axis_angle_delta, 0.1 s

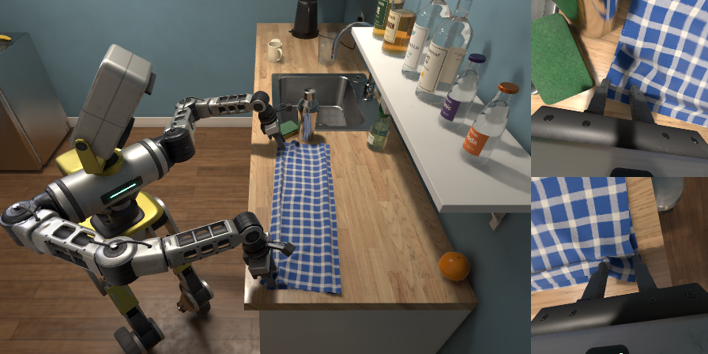R 502 181 927, 22 19 -96, 65 -76 0, 40. L 115 640 928, 29 30 -91, 71 -70 0, 33. Camera 859 -202 1775, -52 52 -68, 71 71 0

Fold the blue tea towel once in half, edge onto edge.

right position: 0.1 -0.1 1.2; rotation: -0.94 -0.09 -0.33 0.3; gripper: 4.0
left position: 0.0 0.0 1.4; rotation: 0.22 0.97 0.13 0.2
